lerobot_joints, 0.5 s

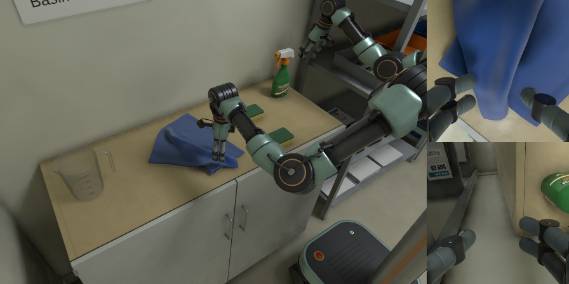R joints 50 -16 70 -10 -108 -81, 659 -98 1006, 20 5 -98, 3 100 5, 43, tips 0 -31 145, 12 29 146, -12 29 146. L joints 12 50 93 51 -103 137, 456 496 903, 0 0 -100, 70 -71 0, 45, tips 0 32 145, 12 -31 146, -12 -30 146. Torso joints 730. Camera -167 934 1674, 61 -39 -69, -54 -84 1
{"right_j1.pos": 49.8, "right_j2.pos": -16.1, "right_j3.pos": 69.8, "right_j4.pos": -10.4, "right_j5.pos": -108.4, "right_j6.pos": -80.9, "right_grip.pos": 34, "right_thumb_x.pos": 0.0, "right_thumb_y.pos": -31.3, "right_thumb_z.pos": 145.4, "right_index_x.pos": 11.5, "right_index_y.pos": 29.3, "right_index_z.pos": 146.5, "right_middle_x.pos": -11.5, "right_middle_y.pos": 29.3, "right_middle_z.pos": 146.5, "left_j1.pos": 11.7, "left_j2.pos": 50.1, "left_j3.pos": 92.7, "left_j4.pos": 50.5, "left_j5.pos": -103.2, "left_j6.pos": 136.5, "left_grip.pos": 36, "left_thumb_x.pos": 0.0, "left_thumb_y.pos": 31.7, "left_thumb_z.pos": 145.3, "left_index_x.pos": 11.5, "left_index_y.pos": -30.5, "left_index_z.pos": 146.5, "left_middle_x.pos": -11.5, "left_middle_y.pos": -30.2, "left_middle_z.pos": 146.5, "t1.pos": 730.1}

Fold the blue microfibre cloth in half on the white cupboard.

{"right_j1.pos": 49.8, "right_j2.pos": -16.1, "right_j3.pos": 69.8, "right_j4.pos": -10.4, "right_j5.pos": -108.4, "right_j6.pos": -80.9, "right_grip.pos": 35, "right_thumb_x.pos": 0.0, "right_thumb_y.pos": -31.6, "right_thumb_z.pos": 145.5, "right_index_x.pos": 11.5, "right_index_y.pos": 29.7, "right_index_z.pos": 146.5, "right_middle_x.pos": -11.5, "right_middle_y.pos": 29.7, "right_middle_z.pos": 146.5, "left_j1.pos": 25.8, "left_j2.pos": 52.0, "left_j3.pos": 83.1, "left_j4.pos": 46.2, "left_j5.pos": -106.8, "left_j6.pos": 114.4, "left_grip.pos": 35, "left_thumb_x.pos": 0.0, "left_thumb_y.pos": 30.7, "left_thumb_z.pos": 145.3, "left_index_x.pos": 11.5, "left_index_y.pos": -29.4, "left_index_z.pos": 146.6, "left_middle_x.pos": -11.5, "left_middle_y.pos": -30.6, "left_middle_z.pos": 146.3, "t1.pos": 730.1}
